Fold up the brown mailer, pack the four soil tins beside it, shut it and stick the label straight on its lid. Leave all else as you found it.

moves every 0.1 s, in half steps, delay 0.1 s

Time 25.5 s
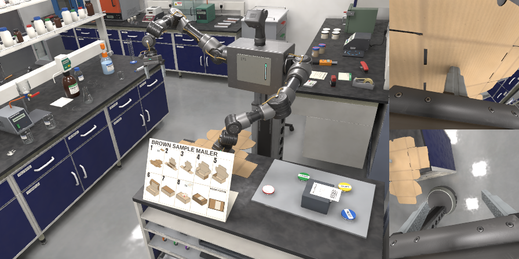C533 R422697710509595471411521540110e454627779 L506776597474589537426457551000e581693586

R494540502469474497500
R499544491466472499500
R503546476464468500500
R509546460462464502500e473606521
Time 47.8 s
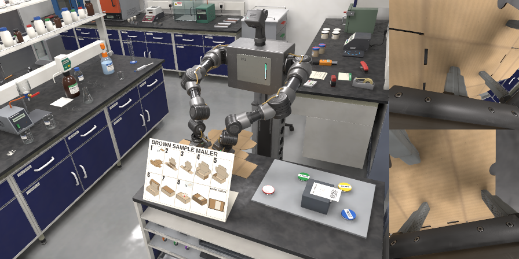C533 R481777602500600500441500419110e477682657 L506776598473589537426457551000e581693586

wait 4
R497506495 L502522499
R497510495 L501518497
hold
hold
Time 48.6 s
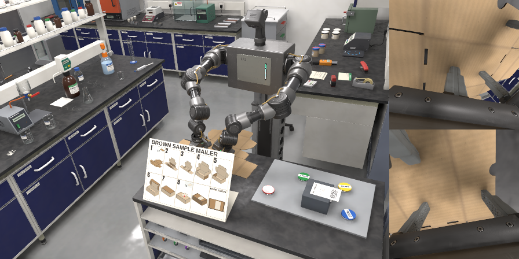C533 R481777601500600500441500419109e477682657 L506776598473589537426457551000e581693586

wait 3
R496510498 L497516499
R493510500 L496514501
R488508503502502499500 L491514504499502498500
R482508510 L484514509499504498500
R474508515502504499500 L476514514502506499500
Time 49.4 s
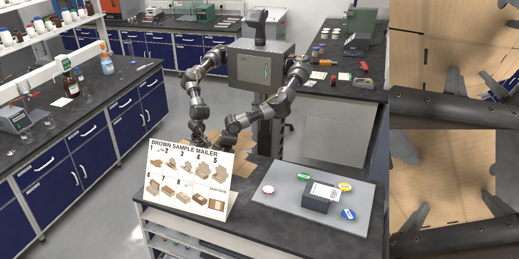C533 R481777602500600500441500419110e476682658 L506776598474589536426457552000e580693586

R469508519502506499500 L469514519502506499500
R467508523502508499500 L464514522500506500500
R465508527503508501500 L461516524500508500500
R496502498500500500500 L496502498500500500514
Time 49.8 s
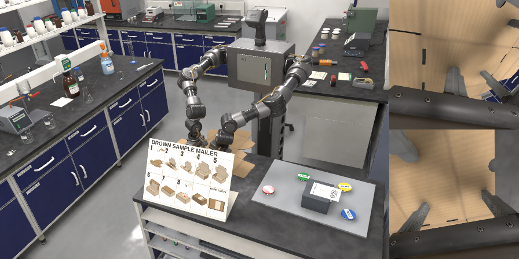C533 R476777605500600500438500421110e471682660 L502775600476590537427458554000e575692590

L499500498500500500505
L499502498
R505502497 L503504498
hold
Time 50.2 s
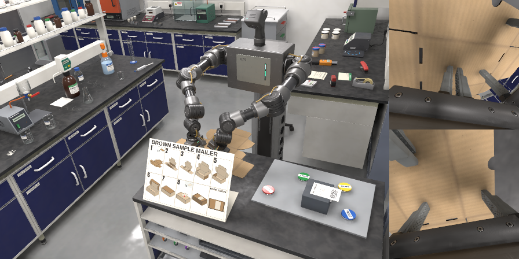C533 R475777605500600500438500421110e471682661 L500775600476590537428458555012e574692589

L500504500
L500504500500500500509
L500500500
L500498500500500500518
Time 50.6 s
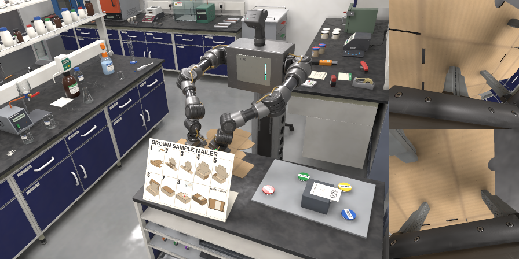C533 R475777605500600500438500421110e471682661 L501775600476590537427458555000e575692589

R500504500 L502494499
L504496495
L502492496
R499506498 L499488498502500499513
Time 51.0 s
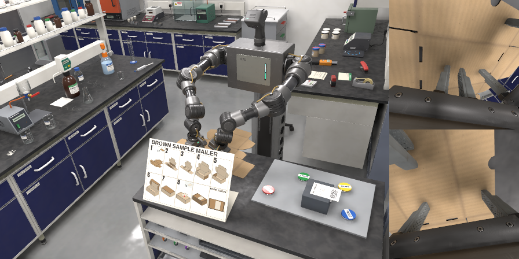C533 R476777605500600500438500421110e471682661 L501774600476590537427458555018e575691589

L498488501
L498488501500500500500
R498506501 L498490501
L499490498500500500510
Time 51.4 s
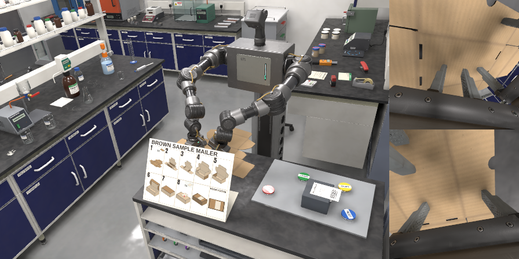C533 R476777605500600500438500421110e471682660 L501771600476590537427458554031e575690589

L499490498
R498508501 L499488498
L500488500
L500490500500500500504
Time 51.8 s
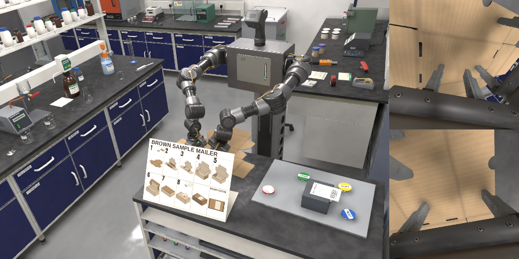C533 R476777605500600500438500421110e471682661 L501769600476590537427458554041e576688588

L497492499
L497494499
hold
hold
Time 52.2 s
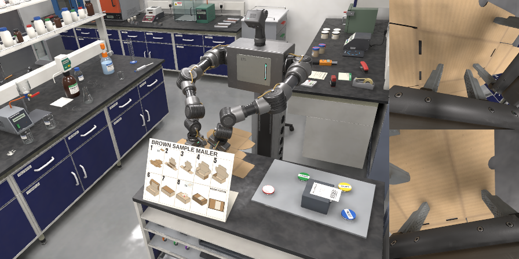C533 R476777605500600500438500421110e471682661 L501767600476590537427458554045e576687588

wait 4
R500508500 L501500497
hold
L499502498
hold
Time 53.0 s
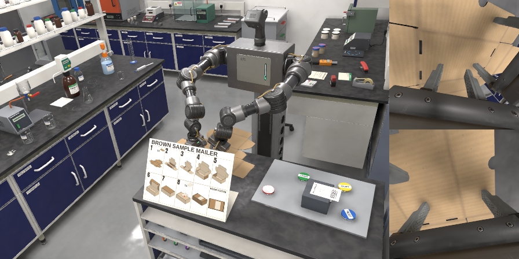C533 R476777605500600500438500421110e471682661 L501767599476590537427458554045e576687588

L499502498
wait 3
R498506501
hold
R497506502
R495506503
R493506505
R490506507500502500500 L498500501
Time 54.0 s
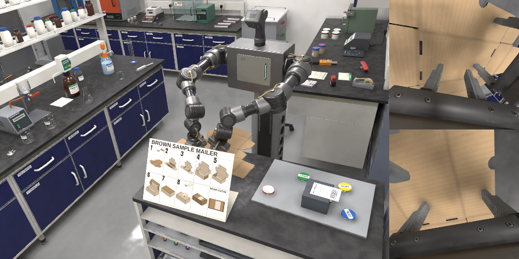C533 R476777605500600500438500421110e471682661 L501767599476590537427458554045e576687588

R488506508
R487506509
R488506511500502500500
R500500500500500500500
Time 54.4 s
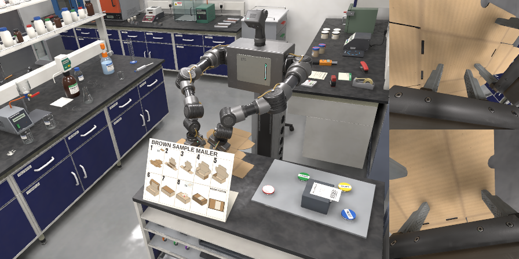C533 R474777606501600500438500422110e469682662 L501767599476590537427458554045e576687588

R504504495500500500500
hold
hold
hold
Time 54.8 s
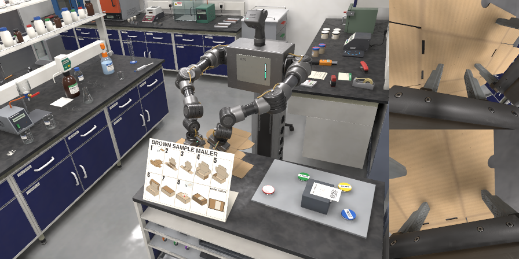C533 R474777606501600500437500422110e469682662 L501767600476590537427458554045e576687588

hold
hold
R502506499500502500500 L502500499
R502504499 L500500500
R502502499
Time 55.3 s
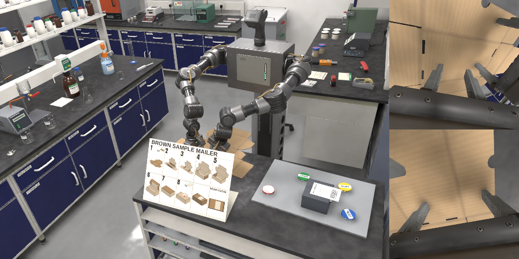C533 R474777606500600500437500422110e470682662 L501767600476590537427458554045e576687588

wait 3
R500502500
hold
R498500501
R497502502
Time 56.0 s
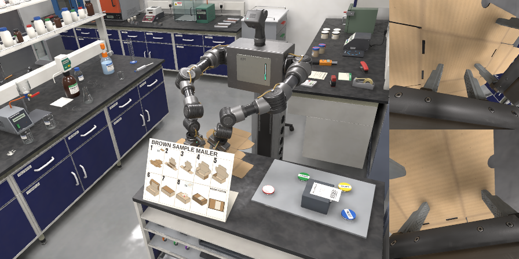C533 R474777606500600500437500423110e469682662 L501767599476590537427458554045e576687588

hold
R495502503502502499500
R493500505
R495502506
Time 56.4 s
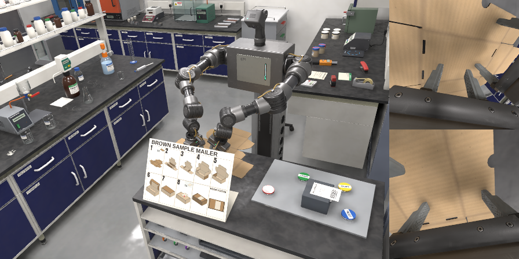C533 R474776606501600500436500423110e469682662 L501767599476590537427458554045e576687588

R495502506500502500500
R493502507
R491502508
R488502508500504500500
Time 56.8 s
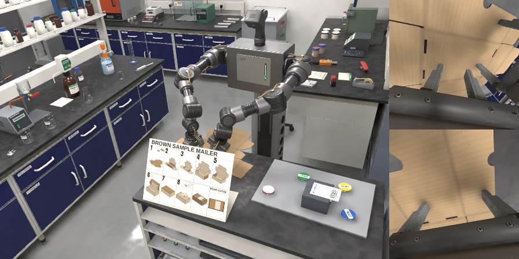C533 R473777607500600500436500423110e467682663 L501767599476590537427458554045e576687588

R488502508
R491502508
R491502508502502499500
R491502508
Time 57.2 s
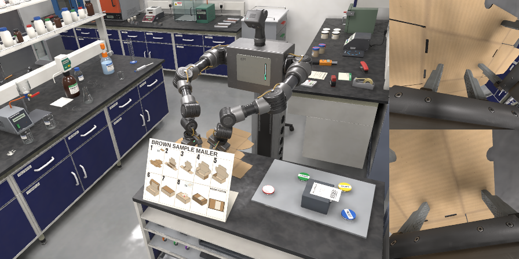C533 R471777609501600500434500424110e466681665 L501767599476590537427458554045e576687588

R490502510500502500500
R490502510500502500500
R490502510
R491502508502504499500 L500500500
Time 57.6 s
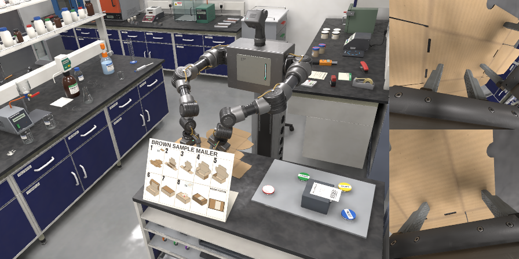C533 R469777610501600500434500425110e463681666 L501767599476590537427458554045e576687588

R491502508
R491502508
R490502510501502502500
R488502508
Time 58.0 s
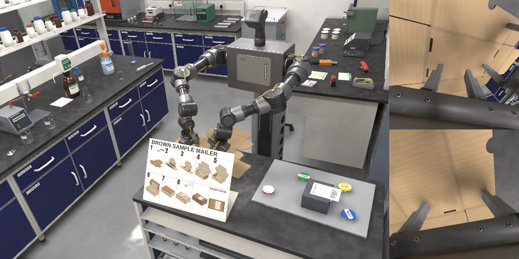C533 R467776612501600500432500426110e462681667 L501767599476590537427458554045e576687588

R490502507502504499500
R491502508
R491502508500502500500
R490502510500502500500
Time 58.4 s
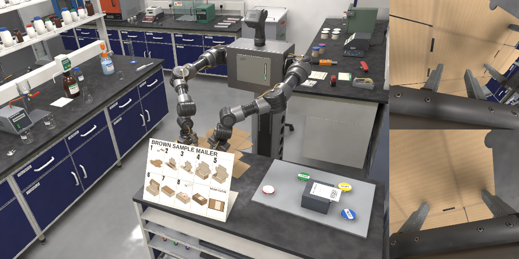C533 R465776613500600500431500428110e461681668 L501767599476590537427458554045e576687588

R491502508
R491502508500502500500
R491502508500504500500
R491502508
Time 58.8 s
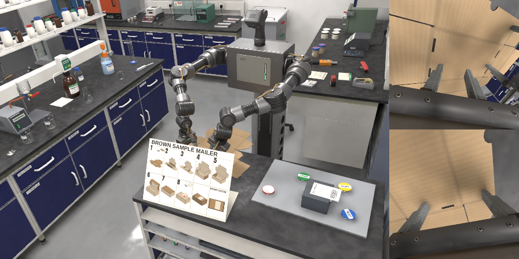C533 R464777615500600500430500428110e459681670 L501767599476590537427458554045e576687588

R490502507
R490502507502502499500
R491502508
R491502508500502500500
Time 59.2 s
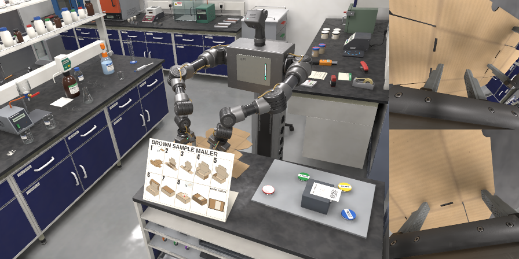C533 R462776616500600500429500429110e457681672 L501767599476590537427458554045e576687588

R490502510500502500500
R490502510
R491502508500502500500
R493502507502504499500
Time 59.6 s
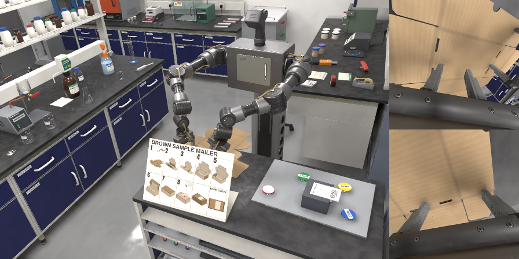C533 R460777618500600500428500430110e455681673 L501767599476590537427458554045e576687588

R490502507
R490502507500502500500
R490502510500502500500
R491502508
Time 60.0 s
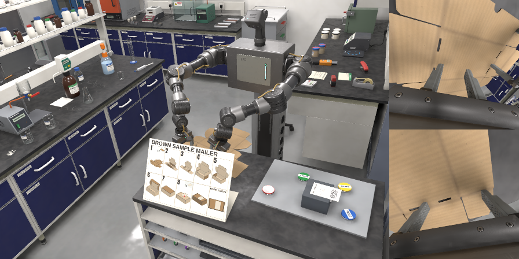C533 R458777619500600500427500432110e454681675 L501767599476590537427458554045e576687588

R491502508500502500500
R491502508502504499500
R491502508
R490502507500502500500
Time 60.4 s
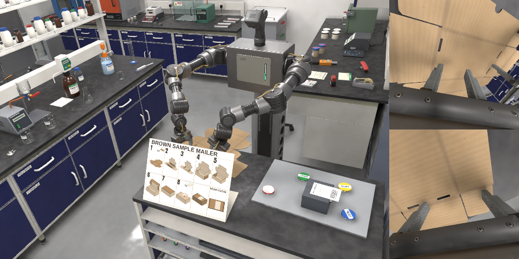C533 R457776621500600500426500433110e453681676 L501767599476590537427458554045e576687588

R491502508500502500500
R490502510
R493502507500502500500
R495502506
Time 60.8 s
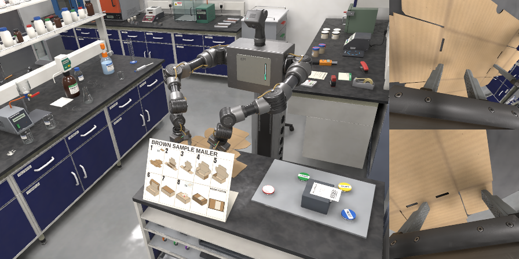C533 R455777623500600500425500434110e451681678 L501767599476590537427458554045e576687588

R495502503502502499500
R495502503
hold
hold
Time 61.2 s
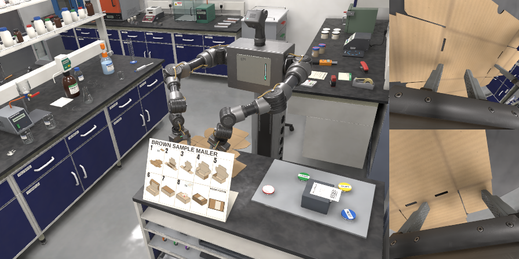C533 R454776623501600500425500434110e451681678 L501767599476590537427458554045e576687588

hold
R500494500
R498488501
R500478500
R501470502
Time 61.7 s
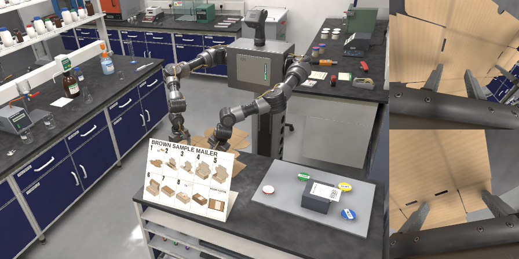C533 R454775624501600500425501434110e450680679 L501767599476590537427458554045e576687588

R502460499
R502454499
R502456499
R500464500
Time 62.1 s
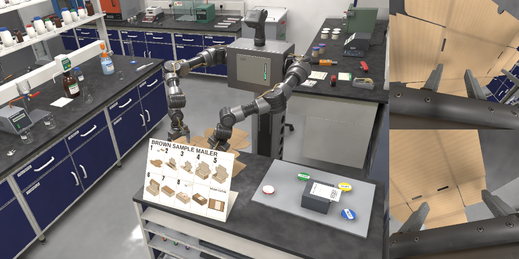C533 R454768624501600500424501435110e450676680 L501767599476590537427458554045e576687588

R500474500
R500482500
R500490500
hold
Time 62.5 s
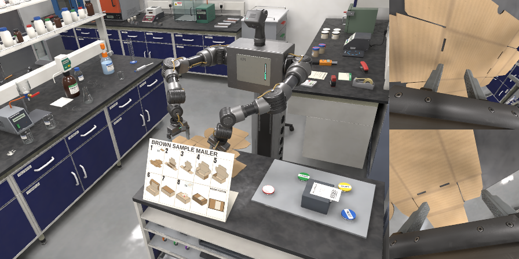C533 R454762624501600500424501435110e449672680 L501767599476590537427458554045e576687588

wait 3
R501498502
R503496505
hold
hold
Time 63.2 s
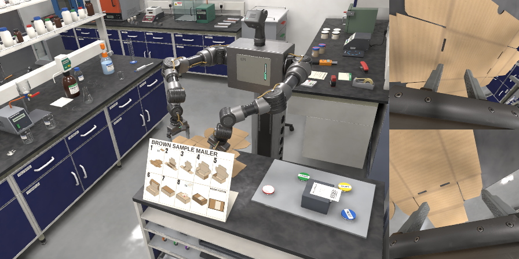C533 R454761624501600500424501434110e449671681 L501767599476590537427458554045e576687588

hold
hold
L501500502 B501500500
L503500505 B503500500
L506500508 B505500500
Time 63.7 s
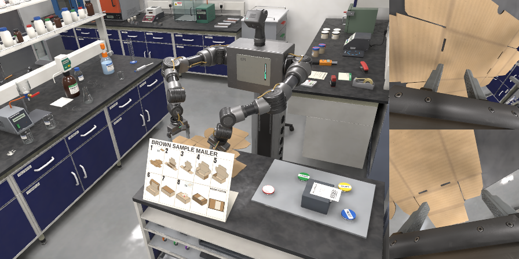C533 R454761624501600500425501434110e449671681 L501767599476590537427458554045e576687588

L508500512 B506500500
L510500515 B508500500
L514500517 B510500500
L515500519 B512500500
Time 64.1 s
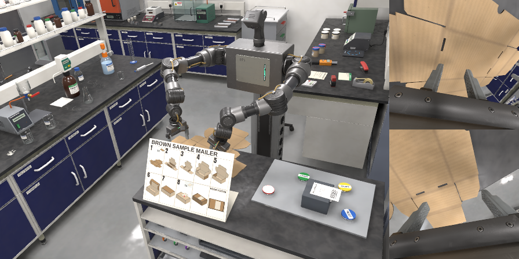C533 R452761622501600500424501434110e447671679 L501767600476590537427458554045e577687584

L516500523 B514500500
L517500525 B515500500
L517500525 B515500500
L519500528 B515500500
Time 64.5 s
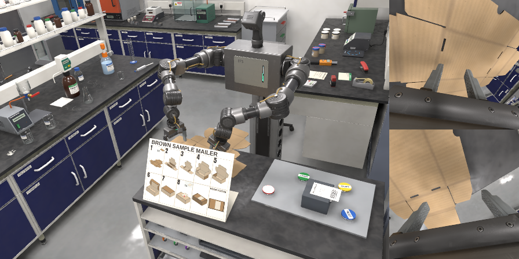C533 R449761617501600500424501434110e444671674 L501767599476590537427458554045e577688577

L519500528 B515500500
L519500528 B515500500
L518500526 B515500500
L517500525 B515500500
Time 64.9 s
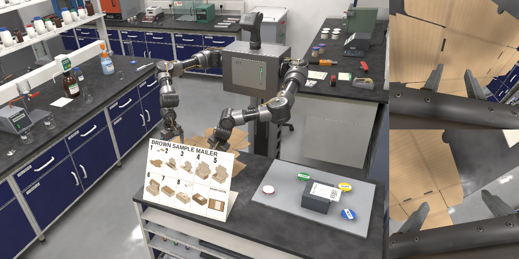C533 R445761612501600500424501435110e440671669 L501767600476590537427458555045e577690570

L516500523 B514500500
L515498521 B512500500
L514498520 B510500500
R503498501 L512498518 B509500500
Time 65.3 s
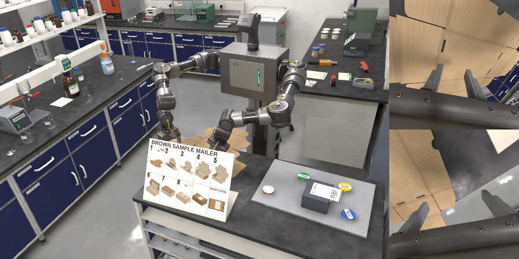C533 R442761606501600501424501435110e437671663 L501767599476590537427458554045e577691563

L510500515 B507500500
L507502510 B505500500
L505500507
L504498502 B501500500
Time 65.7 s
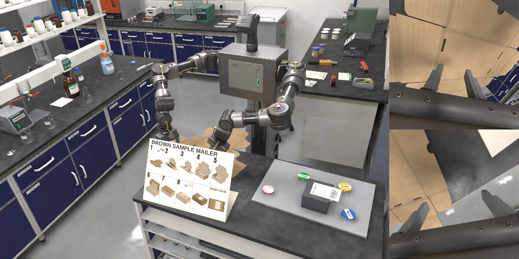C533 R440761604501600501424501434110e435671661 L501767599476590537427458554045e576692560

L506498498 B501500498
R497498507 L506500498500498500500 B501500495
R492500510500502500500 L505500497 B501500491
R489500512500504500500 L508500497500498500500 B501500488
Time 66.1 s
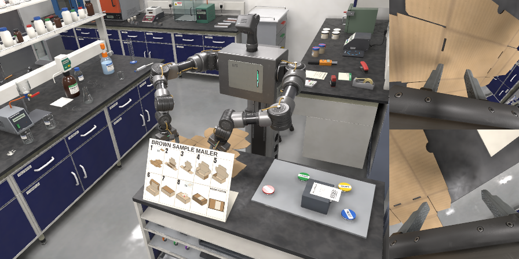C533 R439761605501600500424501435110e434671661 L501767599476590537427458555045e576692560

R489500515 L512500496500498500500 B501500485
R492500516500502500500 L516500496500496500500 B502500483
R494500512500504500500 L521498492500494500500 B502500481
R494500509 L525500486500492500500 B502500480
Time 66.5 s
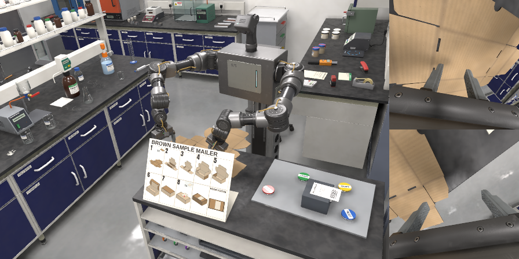C533 R433761613501600500420501440110e430671670 L499767601477590538429458556045e572692558

R496500508 L528500483500492500500 B502500479
R498500507 L530500483500492500500 B503500478
R497500505 L531500484500492500500 B503500478
L532500485500492500500 B502500478
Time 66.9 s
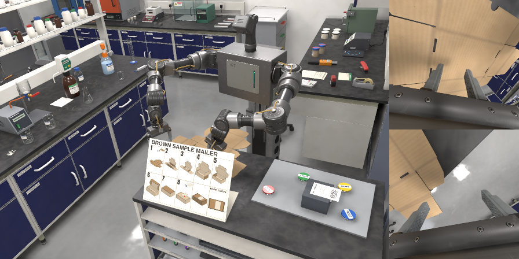C533 R426761623501600500416501446110e427671680 L497767602477590538429458557045e569693554

R500500500 L533500483500492500500 B502500480
R503498497 L533500483500492500500 B502500481
R504498496 L530500482500492500500 B502500483
R504500493 L528500483500492500500 B502500485
